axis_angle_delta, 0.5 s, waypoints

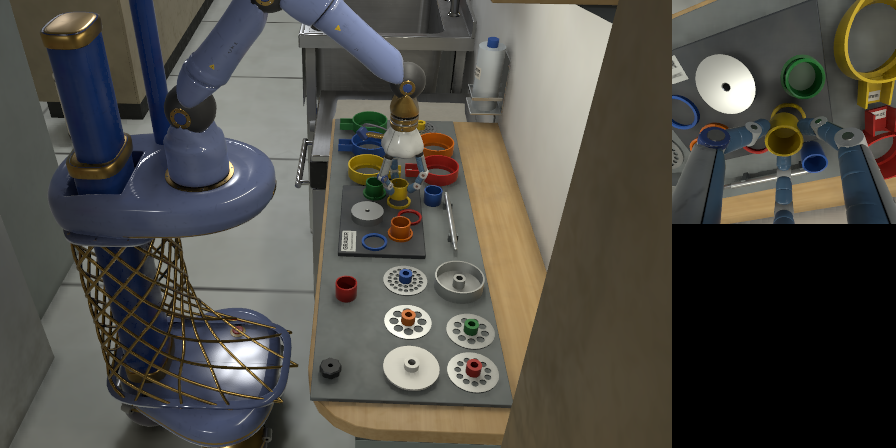R 524 -47 935, 0 0 -100, 72 69 0, 36, tips 0 -26 146, 23 13 146, -22 13 147. Base. Camera 430 -1274 1742, -3 80 -60, 100 4 0

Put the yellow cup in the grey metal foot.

position: 0.2 0.5 -1.1; rotation: 0.54 -0.84 0.00 0.3; gripper: 2.1; thumb: 0.0 1.0 -0.3; index: -1.5 -0.8 -0.6; middle: 1.5 -0.6 -0.6
base: 0.0 0.0 0.0
